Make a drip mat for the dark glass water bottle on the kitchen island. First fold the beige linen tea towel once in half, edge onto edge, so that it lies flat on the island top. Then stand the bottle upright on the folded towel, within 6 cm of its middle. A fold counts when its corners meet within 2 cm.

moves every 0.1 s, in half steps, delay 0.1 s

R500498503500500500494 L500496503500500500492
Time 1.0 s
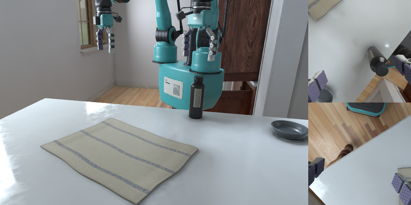C519 R445533526500600500557500418116e502435609 L540530464500600500443500582116e569430559

R502506496500502500500 L500504497500494500500
R506518483499506499477 L500518486500486500474
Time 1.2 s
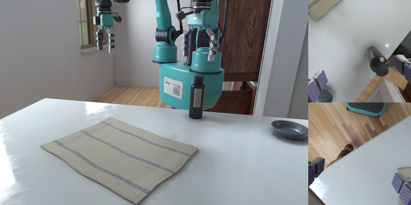C519 R445533526500600500557500418115e501435609 L540530463500600500443500582115e569430559

R512538458497512500500 L498542463500472503500
R517560428497518500480 L497564436500456503479
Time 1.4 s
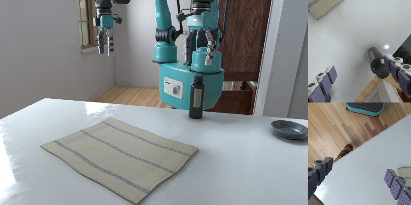C519 R445535525500600500555500416093e501436608 L540532462500600500439500579090e568430557

R524574403497524500500 L495578414501442504500
R526580387496528498477 L496584397501436504470
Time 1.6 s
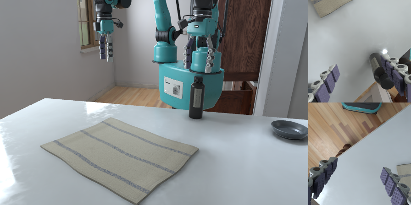C519 R446541518500600499550499413075e499438603 L540539456499600500428499570069e566431550

R529580379496530498500 L494586390501432504500
R529580379494530497483 L494586390501430504478
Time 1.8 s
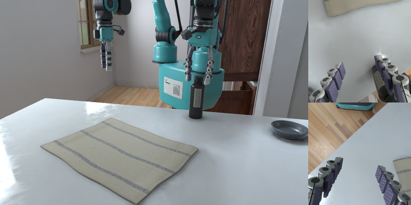C519 R449548507500600498542498409059e496442595 L539547446497600501416498554049e564433538

R530580381493530498500 L494586392501430504500
R528584385493530498500 L494588395500430503500
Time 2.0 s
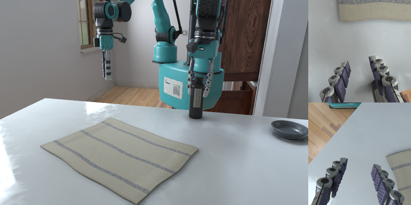C519 R452558493501600497531497405047e493451582 L538557434496600501405496530036e560440520

R527588392494528500500 L495592402500432503500
R524592400496526498500 L497596412500434503500
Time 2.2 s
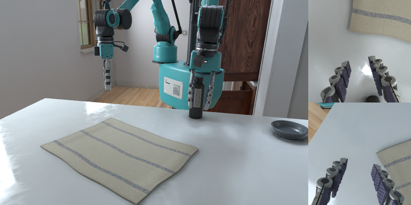C519 R453564486501600496525496403048e493455578 L538563427495600501401495514036e559443515

R519582421496524498500 L498584431500444503500
R516564444496518498500 L498564452500458503500
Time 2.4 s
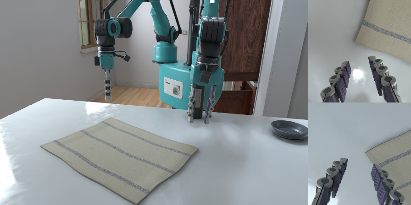C519 R455572476501600495517495402048e492463570 L537572419494600500400494494036e558450505

R508538470496512498500 L498538474499474501500
R504516490
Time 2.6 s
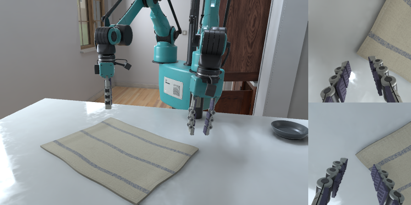C519 R456579471501600494511494401048e491471564 L537579414494600500402494481036e557457498

hold
L501496501
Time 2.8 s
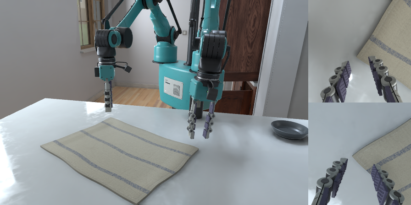C519 R457579471501600494510493401048e491472564 L537579414494600499402494479036e557457498

R501496501
hold
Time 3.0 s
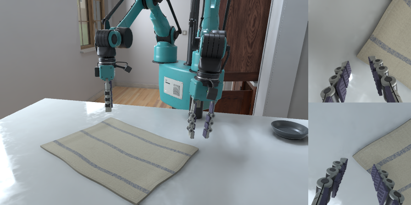C519 R457579471501600493510493401048e491472564 L537579414494600499402494479036e557457498

L500496503
hold
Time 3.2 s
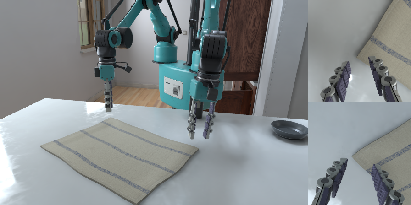C519 R457579470501600493510493401048e491472564 L537579413494600499402494479036e557458497

R500492506 L500492508
L501490507
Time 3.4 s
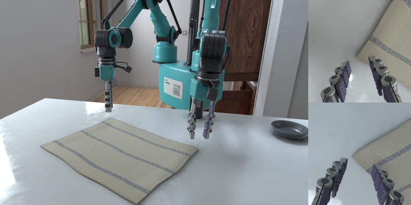C519 R457579471501600493510493401048e491472564 L537579414494600499402494479036e557457498

R501492504 L500492506
hold
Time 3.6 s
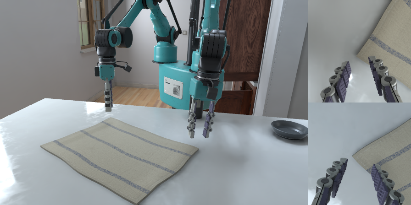C519 R457579471501600493510493401048e491471564 L537579414494600499402493479036e557457498

hold
hold
R501506504 L500504503
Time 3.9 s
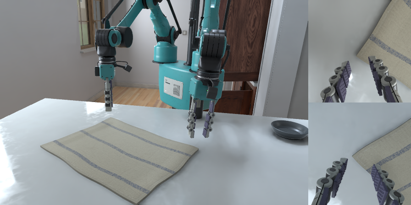C519 R457579471501600493510493401048e491471564 L537579414494600499402494479036e557457498

R500518506 L500516503
R500536506 L500534503
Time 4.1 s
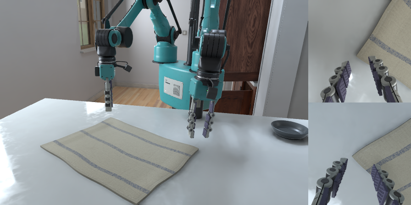C519 R457579471501600493510493401048e491472564 L537579414494600499402493479036e557458497

R500548506 L501548501
R500552506 L501552501
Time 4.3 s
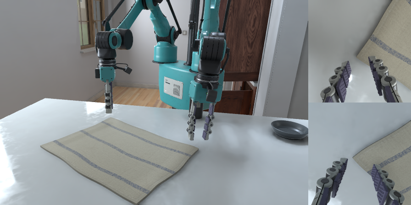C519 R457582471501600493510493401047e491473563 L537582414494600499402493479036e557459496

R500546506 L501546501
R500532506 L500530503
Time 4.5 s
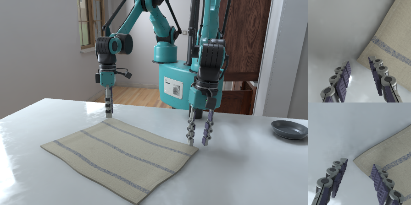C519 R457587471501600493510493401048e490475562 L537587414494600499402493479036e556461494

R501518504 L501516504
R501512504 L500510503
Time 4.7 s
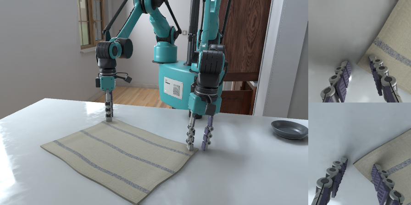C519 R457590472501600493510493401048e490477561 L537590414493600499402493479036e556463492

R503512500500500500487 L499510501500500500490
R503510494 L494510500
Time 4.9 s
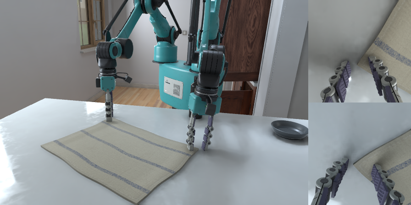C519 R457590472501600493510493401048e490477561 L537590414493600498402493479036e556464492

R503510489500500500475 L490510501500500500481
R502512482 L487510498
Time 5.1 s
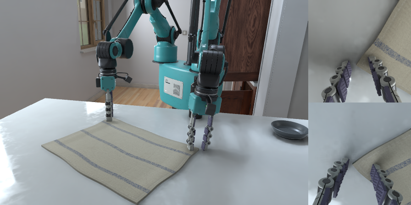C519 R457590472501600493510493401029e490478560 L536590414493600498402493480020e556464492

R500512486501502501490 L492510497501500499491
R500512483501500501490 L489510497
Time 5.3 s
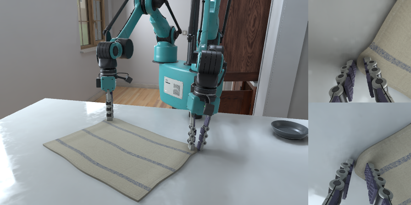C519 R457590470501600493510493401024e490478560 L535590414493600498402492480017e555464492

R500512486501500501493 L492510497
R500512486500500500493 L492510497500500497495
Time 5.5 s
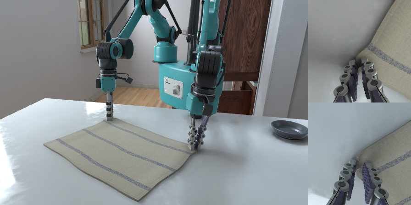C519 R457590469501600493510492401014e490479560 L535590414493600499402492480007e555465492

R499512487500500500493 L490510496
R499512490500500500493 L493510498
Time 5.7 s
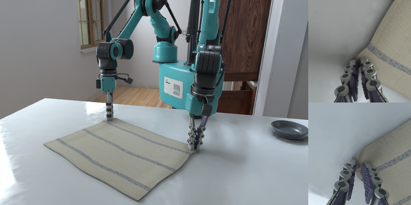C519 R458590467501600492510492401008e490481559 L534591414493600499402493480002e554465492

hold
L496510498
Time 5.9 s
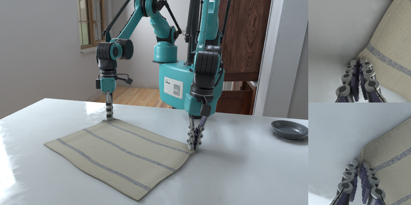C519 R458590467501600492510492401006e490481559 L534591414493600499402493480002e554465491

L496510498500500500500
R497512497500500500490
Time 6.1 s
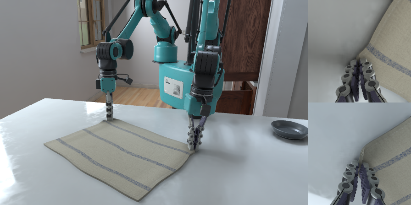C519 R458590467501600492510492401006e490481559 L533591414493600499402493480002e554465491

hold
hold
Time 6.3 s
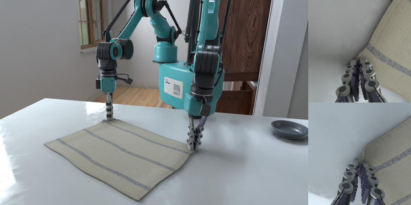C519 R458590467501600492510492401002e490481559 L533591414493600499402493479002e554465491

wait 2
R499506499 L499502499
R499496499501502501500 L499492499
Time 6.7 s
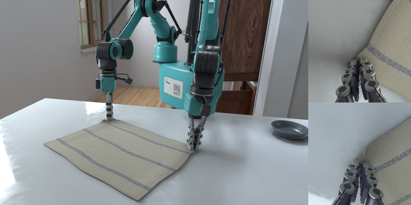C519 R458590467501600492510492401002e490481559 L533591414493600499402493479002e554465491

R500476500501506501500 L499474501500496500500
R501456504500510500500 L501454504500490500500
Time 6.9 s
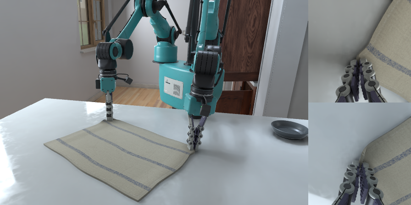C519 R458590466501600492510492401002e490480559 L533590413493600499402493479002e554464492

R504436510497520500500 L504434510500480500500
R505426514494530500500 L505424511500470500500
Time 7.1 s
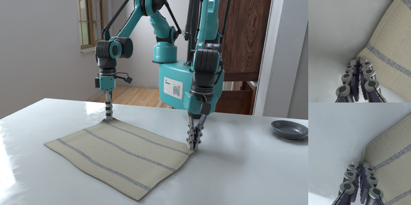C519 R457588466501600493507493401002e491479560 L533588413493600499403493477002e555463493

R504424513493538501500 L505424511500462500500
R503428509492542500500 L504428507501458499500
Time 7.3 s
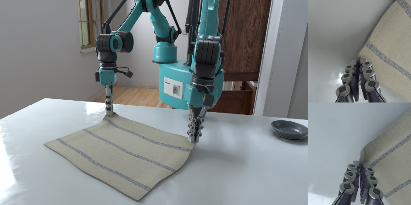C519 R458582467500600491500491400002e492474562 L533581414493600499405493470002e555459497

R503430506492544500500 L503432506501456499500
R503434506490546498500 L501432504501454499500
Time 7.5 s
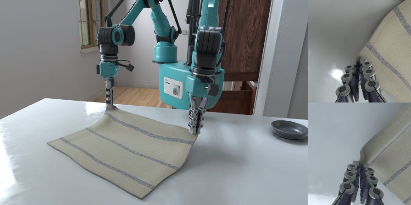C519 R458574468498599488484488402002e493467566 L534574414494600498411494455002e556454501

R503434506490546498500 L501434504500454500500
R500436506490544498500 L501438504500456500500
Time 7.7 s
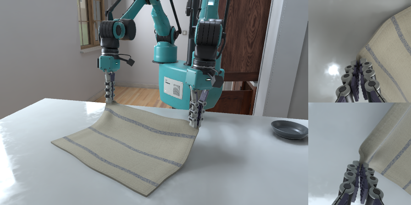C519 R459570468497599487474486404002e494465568 L534570414494600498416494446002e557453503

R501440504492542497500 L501442504500458500500
R500448503492540497500 L501448501500460500500
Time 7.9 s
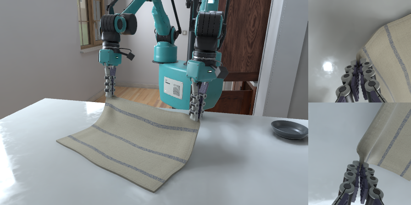C519 R459563468496599484458483411002e496460571 L534563415495600497426494433002e557449507

R500458503493532498500 L500458500499468499500
R500470503494522500500 L501468501499476499500
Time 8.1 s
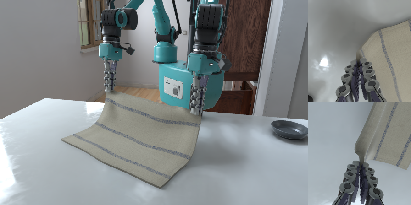C519 R459559468495598482448482417002e496458573 L534559414495600497435494424002e558448508

R500480503497512500500 L500480503
hold
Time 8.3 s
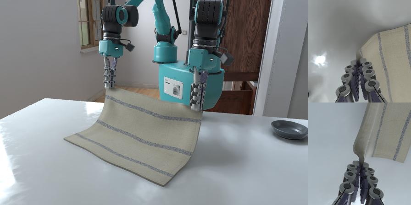C519 R459557468494598481444481420002e497457574 L534557414496600497439495421002e558447509

hold
hold
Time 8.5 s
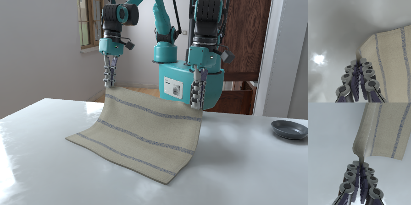C519 R459556468494598481442481421002e497457574 L534556414496600496441495420002e558447509

R500498506
hold
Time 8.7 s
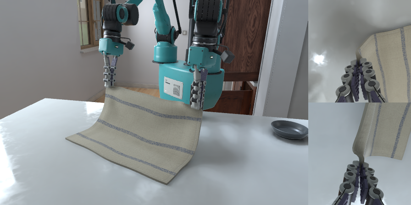C519 R459556468494598481442481421002e497457574 L534556414496600496441495420002e558447509

R498498504 L501498501
R496504498499502501500 L497504494500496500500
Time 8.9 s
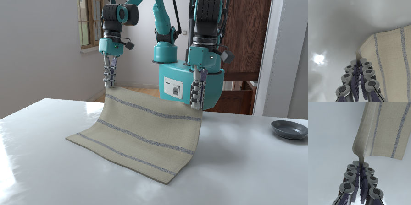C519 R459556468494598481442481421002e497457574 L534556414496600496441494420002e558447509

R492514491497504500500 L492514480500492500500
R485530478494508503500 L481530460499486501500
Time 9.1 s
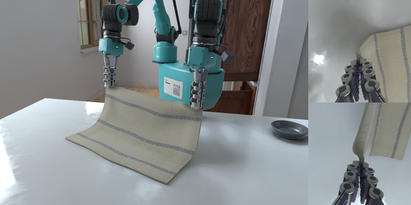C519 R458557468493598480442480421002e497458573 L533557414496600496442495419002e557448508

R478542468491512503500 L472544441497480500500
R469550455490518501500 L462550425497474500500
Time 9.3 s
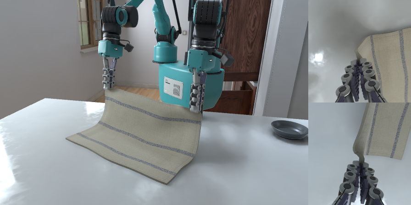C519 R457558466493598479440479422002e496459572 L532559411496600496444495417002e557450506

R459548445487524498500 L454550417497468500500
R454542437486530497500 L450546415497464500500
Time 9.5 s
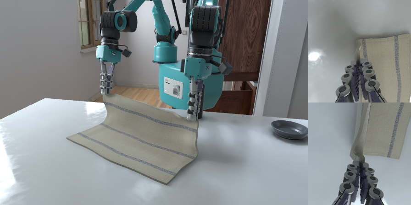C519 R455563462491597477437477426002e495463569 L529563405496600496450494414002e554455500

R449536432483536497500 L447542418496460501500
R449536432483540497500 L448544422496458501500
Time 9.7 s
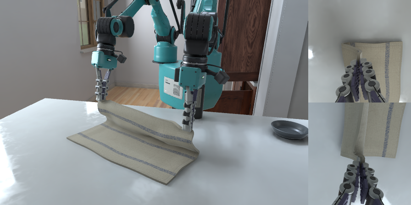C519 R451567456491596474431475432002e493468566 L524568397496600496459494409002e552462494

R452536435483540494500 L451546428496458501500
R458538444485538493500 L458550435496460501500
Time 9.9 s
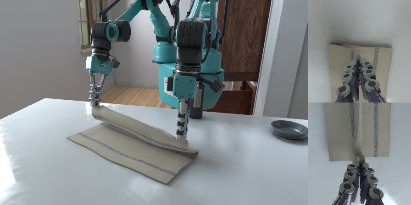C519 R447571450489595471423473442002e491475562 L520572390496600495471494404002e549470489

R462538451486534494500 L462550442496464501500
R468534461489530494500 L469546453497470500500
